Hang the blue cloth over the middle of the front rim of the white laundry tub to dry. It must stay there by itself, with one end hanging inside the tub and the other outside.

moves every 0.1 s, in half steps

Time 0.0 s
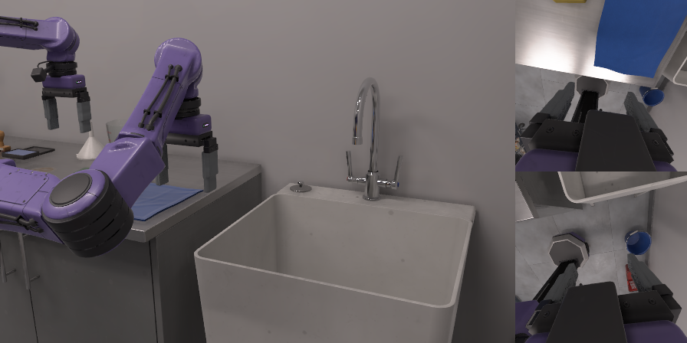C516 R468575480500600501590500457094e446562408 L384566563500600500591500458094e308506528

hold
R496500507
R493500521500500500497
R487500541
R482502560
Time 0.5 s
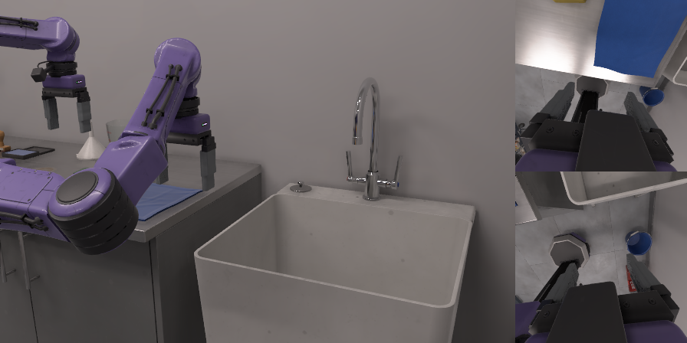C516 R467575483500600501590500457091e448562410 L384566563500600500591500458094e309506528

R474504579
R468508593500500500495
R465510603
R464512607
R464516607e527492590
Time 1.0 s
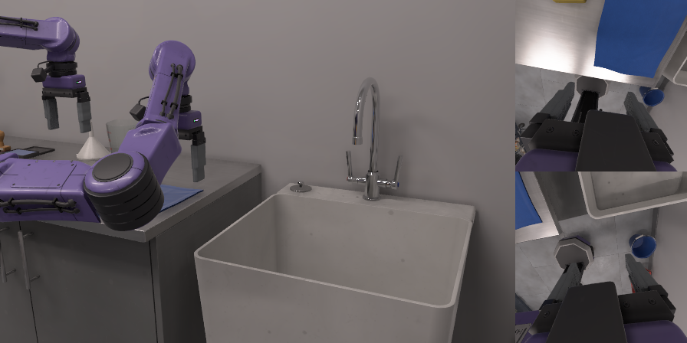C516 R460577503500600500590500457086e454559425 L384566563500600500591500458094e309506528

R464518607500500500495
R465522606
R465522606
R463522604
R463524602503500500495e504512596
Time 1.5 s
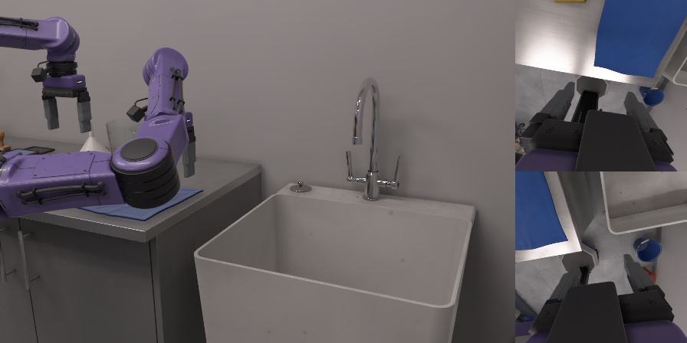C516 R454581522500600499590500457081e458558444 L384566563500600500591500458094e309507528

R463524602
R466528601
R467530600
R466536599501500498495
R467540597
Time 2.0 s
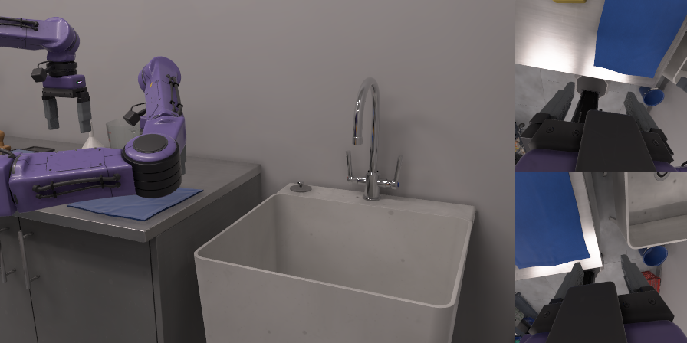C516 R446587544500600500590500457071e456561463 L384566563500600500591500458094e309506528

R465546596
R467552594
R467556594502500501496
R469558588
R472554581
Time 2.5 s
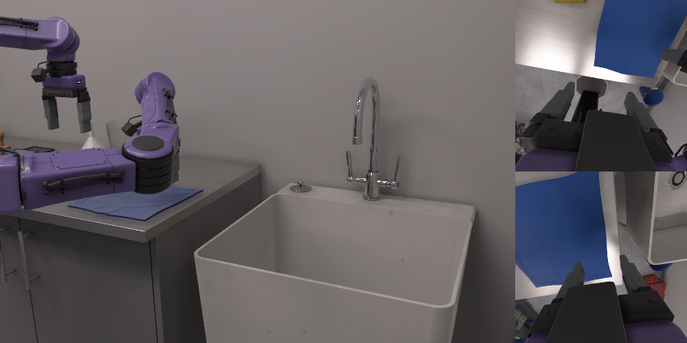C516 R439597563500600499590500457067e450565481 L384566563500600500591500458094e309506528

R478548567
R484538551
R490526534
R496514517501500498503
hold
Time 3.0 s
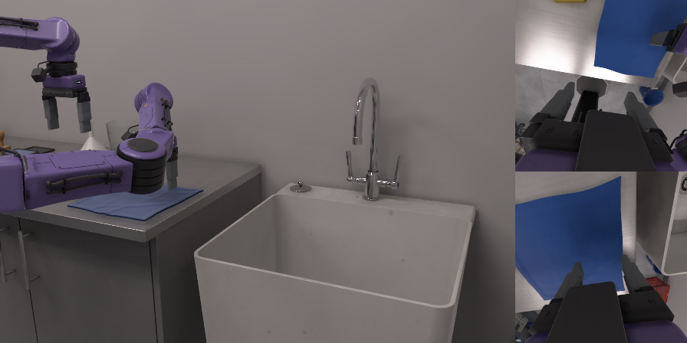C516 R437604571500600500590500457071e445568489 L384566563500600500591500458094e309506528

R499500502501500498495
R500500500
hold
hold
hold
R498512499
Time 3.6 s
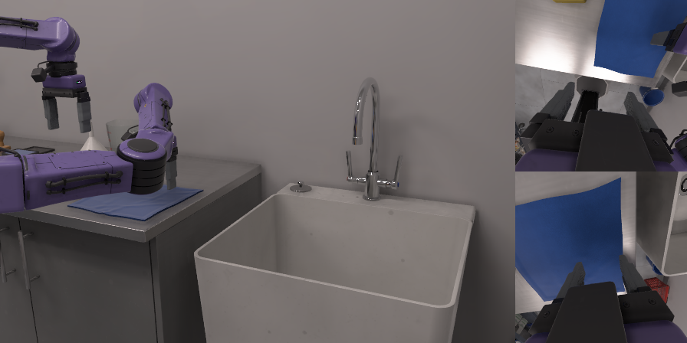C516 R437604572500600500590500457066e445568489 L384566563500600500591500458094e309506528

R497524497
R497538497
R498544499
R500542500
R500536500
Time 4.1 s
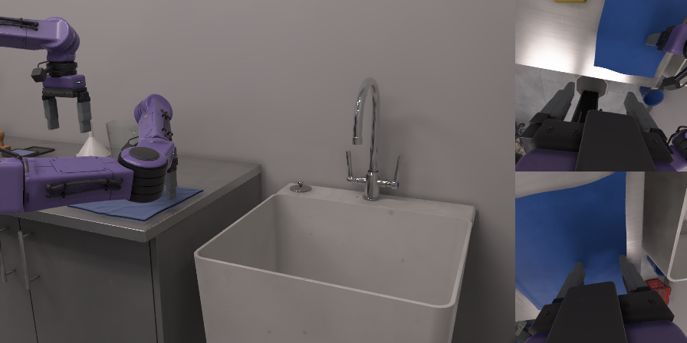C516 R436610571500600500590500457066e445572489 L384566563500600500591500458094e309506528

R500528500
R498522499
R500516500
R500512500
R500512500
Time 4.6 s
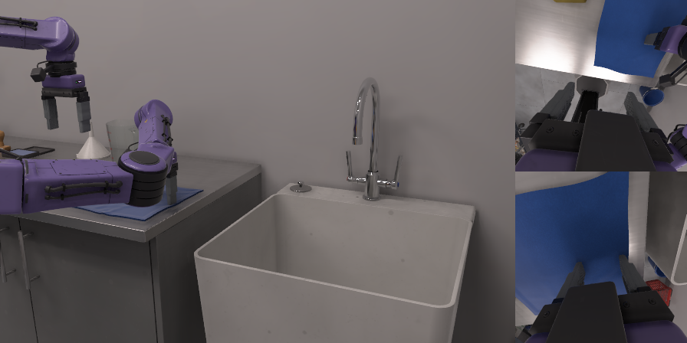C516 R436614571500600501590500457066e445574488 L384566563500600500591500458094e309506528

hold
hold
R500512500499500502495
R500510500499500502490
hold
R501510498500500500497
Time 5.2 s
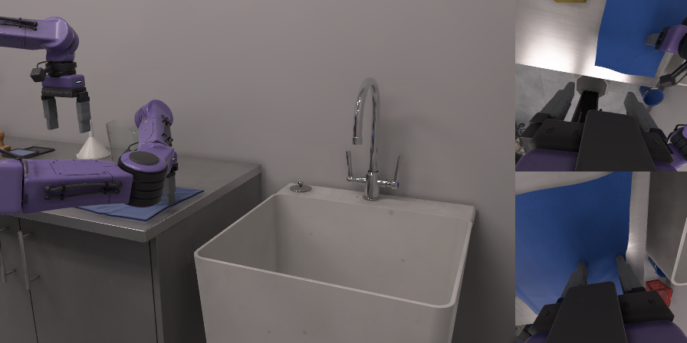C516 R436614571500600501590500457053e445575488 L384566563500600500591500458094e309506528

hold
R500510500498500499495
R500510500497500500500
R500510500497500500494
hold
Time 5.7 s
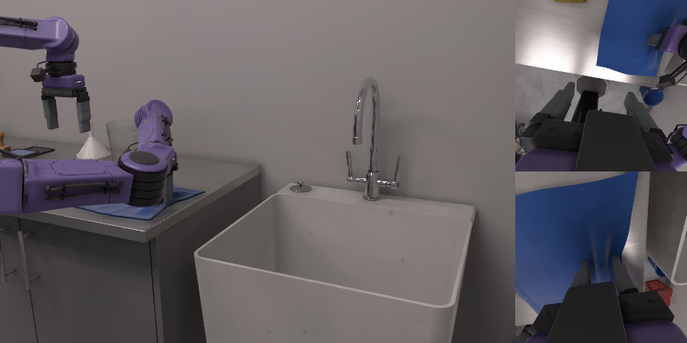C516 R436614571500600501590500457043e445574488 L384566563500600500591500458094e309506528

hold
hold
hold
hold
hold
hold
hold
hold
hold
hold
hold
hold
hold
hold
hold
hold
hold
hold
hold
hold
hold
hold
hold
hold
hold
hold
hold
hold
hold
hold
hold
hold
hold
hold
hold
hold
hold
hold
hold
hold
hold
hold
hold
hold
hold
hold
hold
hold
R500510500500500500494
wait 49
R501510498499500502494
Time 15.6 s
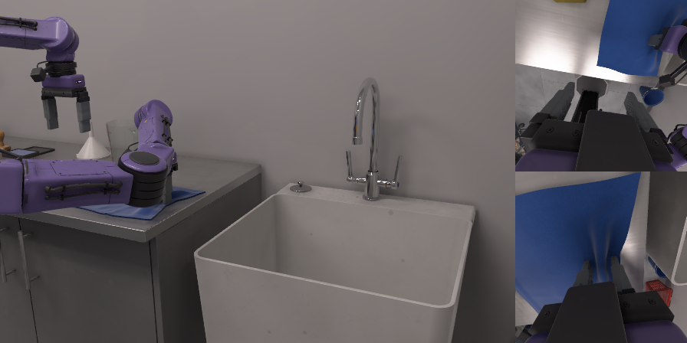C516 R436614571500600501590500457037e445575488 L384566563500600500591500458094e309506528

hold
hold
R500510500497500500497
hold
hold
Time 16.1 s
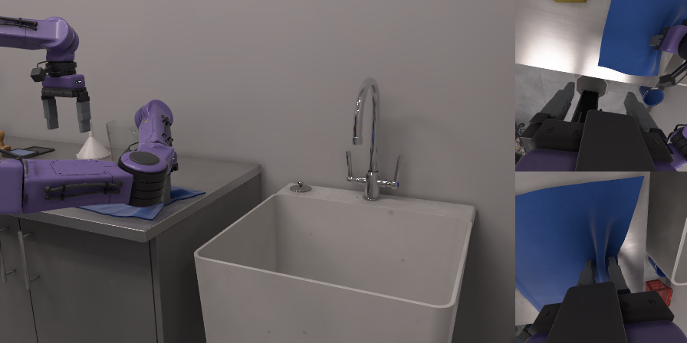C516 R436614571500600501590500457028e445574488 L384566563500600500591500458094e309506528

R500510500500500500497
R500510500500500500497
R501510498500500500497
hold
hold
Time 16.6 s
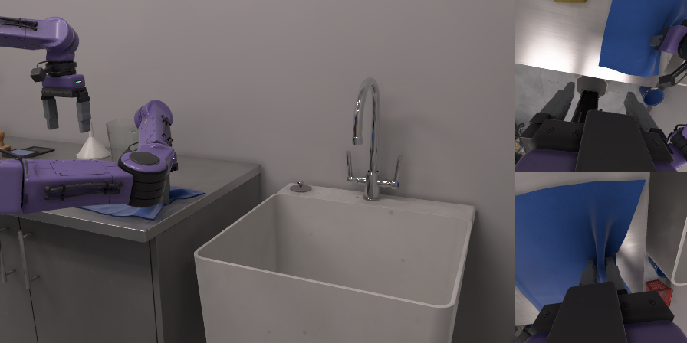C516 R436614571500600501590500457022e445575488 L384566563500600500591500458094e309506528

hold
R500510500497500500496
hold
hold
hold
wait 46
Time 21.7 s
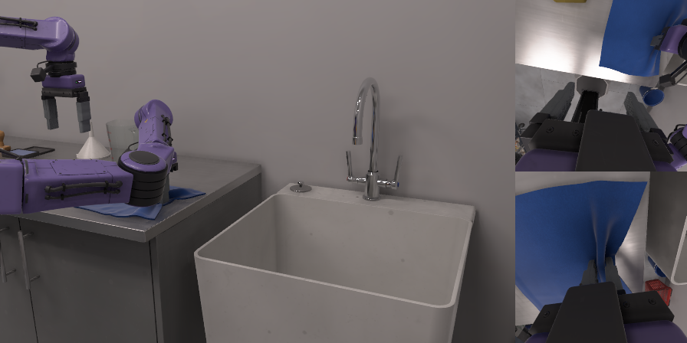C516 R436614571500600500590500457019e445574488 L384566563500600500591500458094e309506528

R500510500500500500494
hold
hold
R500510500499500502497
hold
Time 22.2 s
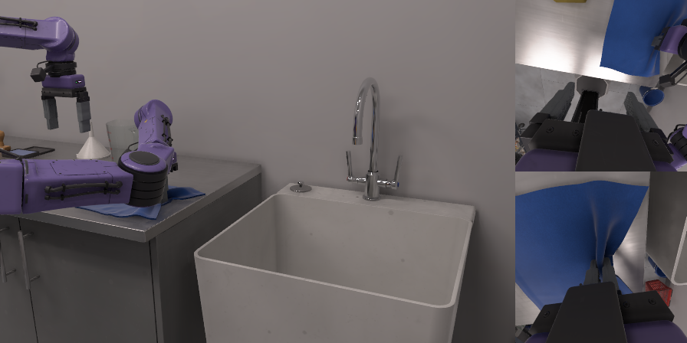C516 R436614571500600501590500457011e445574488 L384566563500600500591500458094e309506528

hold
R500510500500500500497
hold
hold
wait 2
R501510498497500500500
